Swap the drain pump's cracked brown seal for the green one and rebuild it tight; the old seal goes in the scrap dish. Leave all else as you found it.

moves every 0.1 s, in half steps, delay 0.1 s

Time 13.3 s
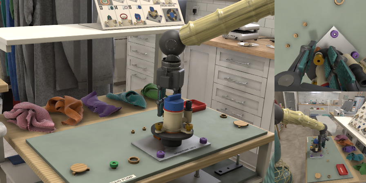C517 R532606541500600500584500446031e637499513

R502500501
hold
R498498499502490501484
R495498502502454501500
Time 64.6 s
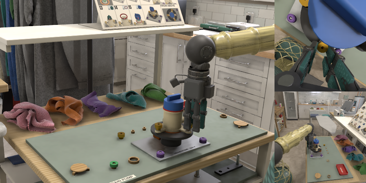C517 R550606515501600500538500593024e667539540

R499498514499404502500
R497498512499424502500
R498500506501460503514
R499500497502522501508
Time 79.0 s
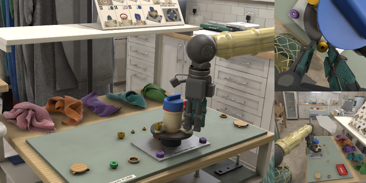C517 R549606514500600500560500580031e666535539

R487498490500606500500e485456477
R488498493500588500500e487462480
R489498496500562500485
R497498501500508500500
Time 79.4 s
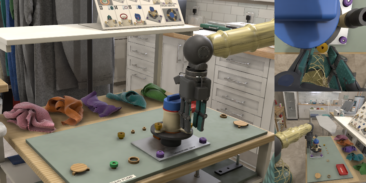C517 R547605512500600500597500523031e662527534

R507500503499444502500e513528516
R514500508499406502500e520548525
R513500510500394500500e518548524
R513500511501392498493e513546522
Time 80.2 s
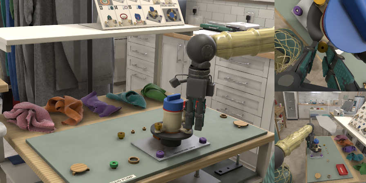C517 R550605516500600500514500599022e667543542

R499502508503432499500e498518510
R499502502503478499514e499506504
R501502492500540500509
R500498485500584500500
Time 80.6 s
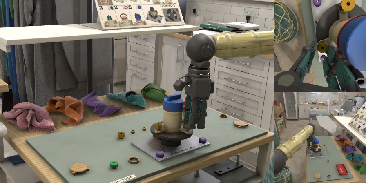C517 R550606517500600500482500598037e667544543

R498496482500600500500e495468485
R494496483500602500500e492470486
R492500486500604500500e490464483
R490500487500606500500e488460480
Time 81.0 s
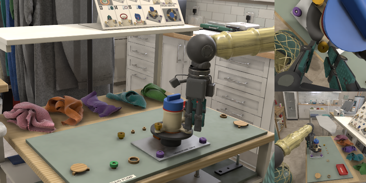C517 R549605514500600500553500585031e666536539

R487498490500606500500e485456477
R485498494500598500500e485458477
R489498496500574500500e488468482
R494498498500532500484
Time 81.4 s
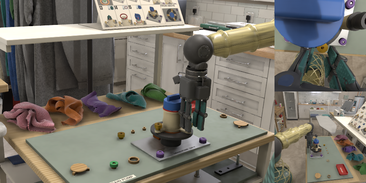C517 R547605512500600500597500526031e663528535

R504500501500468500500
R511500504500418500500e515538521
R512502507500396500500e518550526
R512500509500392500500e516546524
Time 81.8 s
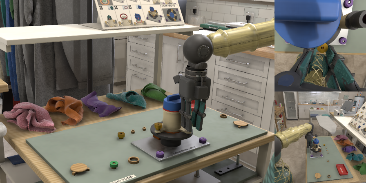C517 R548605513500600500584500554022e665534538

R510500513500394500500e513542520
R508498514500398500504e510538519
R503498514500400500500e504534517
R500496515500400500500e501528513
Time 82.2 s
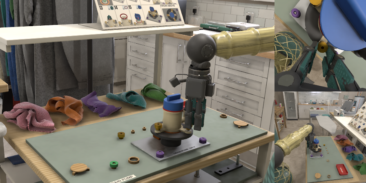C517 R550605515500600500521500598022e667542542

R499494513501410498500e497522512
R499496508500448500500
hold
hold
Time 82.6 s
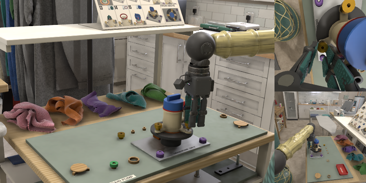C517 R550604518500600499471501596022e667545544

hold
hold
R499478497
R499454497
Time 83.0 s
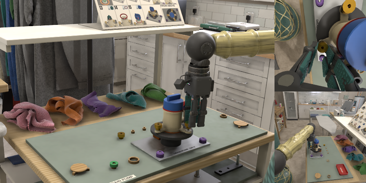C517 R550603518500600499471500596022e667545543

R500426496
R495412496e493468484
R479406494e474458483
R456412491501500498500e453448484
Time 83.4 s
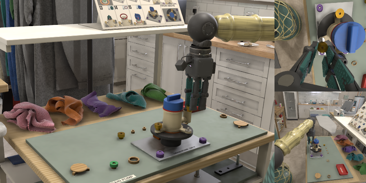C517 R548585517500600500471500596022e666538540

R431438490e430446486
R412466489502502501500e416450489
R403496490e406460493
R399514488500504500500e403472496
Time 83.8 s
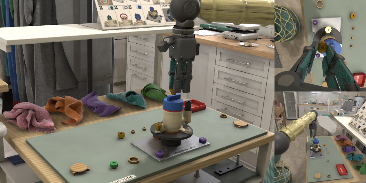C517 R531576515501600500472500596022e648527538

R399526488
R402532492
R409540492501502503500
R415550492e418504500
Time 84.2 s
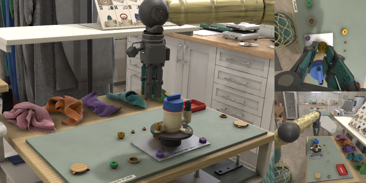C517 R510582513501600500474500596022e627523536

R428562491501502503500e429516506
R443572493
R464580494
R477584498499502502500e473528515
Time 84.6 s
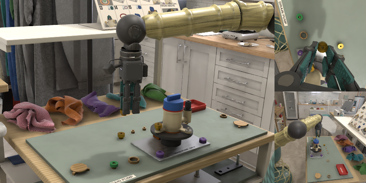C517 R497597511501600501475500597022e614526537

R490586498e482532519
R500584500e489530517
R502578501e492528516
R502568501e490526513
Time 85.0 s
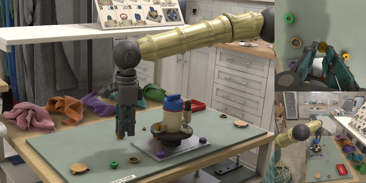C517 R496615511500600500475500597022e610532540

R500554500
R500534500500500500517
R501516498
hold
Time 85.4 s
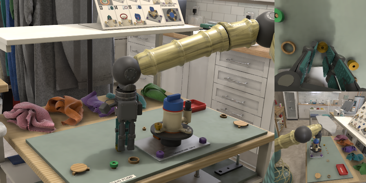C517 R496623511500600500475500597040e608535542

R500500500
hold
hold
hold
R500478500
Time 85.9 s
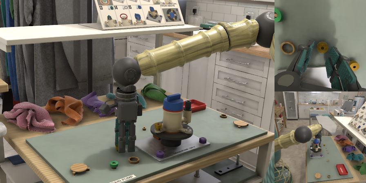C517 R496623512500600500475500597039e608535542

R500458500
R506438500e519482495
R515430500500500500503e530482495
R532422502500502500500e546476492
